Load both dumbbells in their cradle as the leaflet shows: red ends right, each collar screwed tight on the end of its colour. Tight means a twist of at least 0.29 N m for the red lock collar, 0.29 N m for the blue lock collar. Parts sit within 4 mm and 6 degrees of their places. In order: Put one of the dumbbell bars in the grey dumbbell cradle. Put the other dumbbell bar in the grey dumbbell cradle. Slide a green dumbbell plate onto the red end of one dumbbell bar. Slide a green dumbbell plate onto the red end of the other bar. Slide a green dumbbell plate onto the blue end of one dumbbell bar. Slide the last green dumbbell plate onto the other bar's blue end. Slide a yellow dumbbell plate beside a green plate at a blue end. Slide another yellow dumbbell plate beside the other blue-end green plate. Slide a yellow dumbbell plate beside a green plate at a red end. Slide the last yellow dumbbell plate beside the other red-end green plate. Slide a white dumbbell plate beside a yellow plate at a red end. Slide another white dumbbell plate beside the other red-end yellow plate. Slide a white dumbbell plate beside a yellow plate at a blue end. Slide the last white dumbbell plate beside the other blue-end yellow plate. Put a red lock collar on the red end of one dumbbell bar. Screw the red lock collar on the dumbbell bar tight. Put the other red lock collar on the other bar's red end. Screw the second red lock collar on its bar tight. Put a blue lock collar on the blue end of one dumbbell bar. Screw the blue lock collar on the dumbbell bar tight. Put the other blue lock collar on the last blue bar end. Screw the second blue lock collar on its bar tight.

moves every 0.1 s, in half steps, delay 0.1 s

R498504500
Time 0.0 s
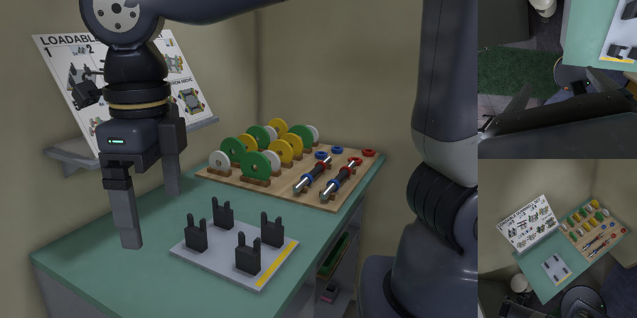C522 R476553338500600500519500598110e555469346

B500497498
B499490492
B498479485
B497468479
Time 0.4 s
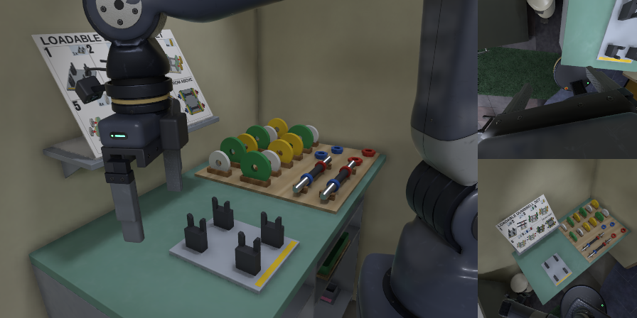C522 R476553342500600500520500598110e556469348

B496458473
R504498503 B495450467
B494443462
B493438459
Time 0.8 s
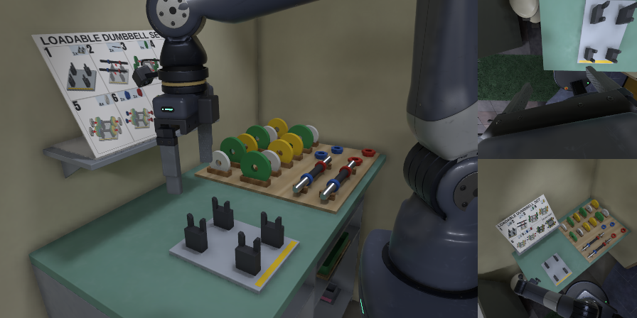C522 R485553373499600500529501596110e561469367

B493434455
B493433455
B493431456
B492435456
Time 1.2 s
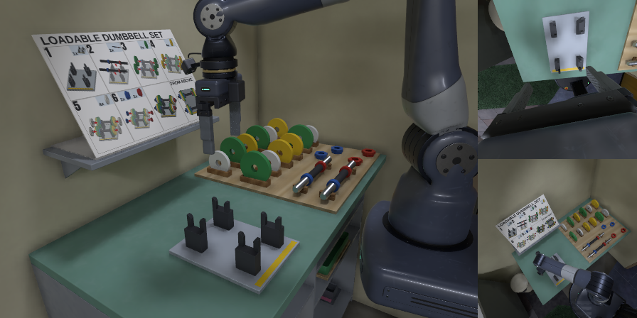C522 R496554413500600500541500591110e570470397

B493439458
B493444462
B495452468
B496461473
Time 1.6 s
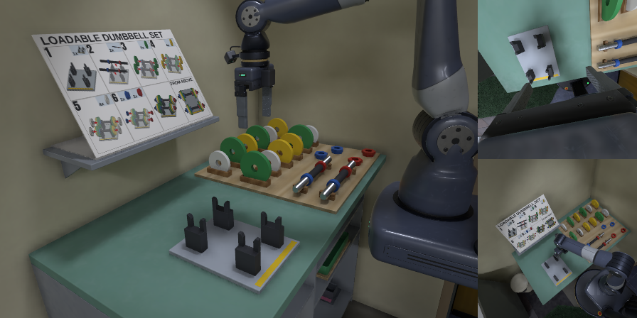C522 R512554446500600500551501586110e585470425

B497470480
B498480486
B499491494
hold
